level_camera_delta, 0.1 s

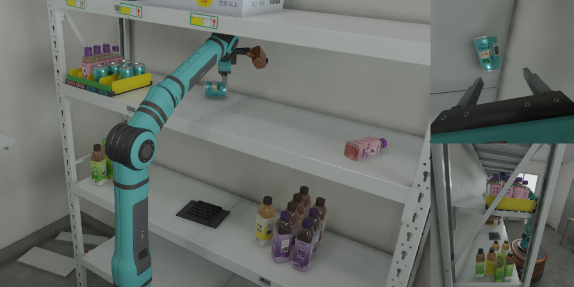R 60 408 1683, 6 68 73, 0 -73 68, 86. Base. Camera 1043, 2 40 92, 100 -5 0

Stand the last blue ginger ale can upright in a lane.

R499511506493499504500 B500500500
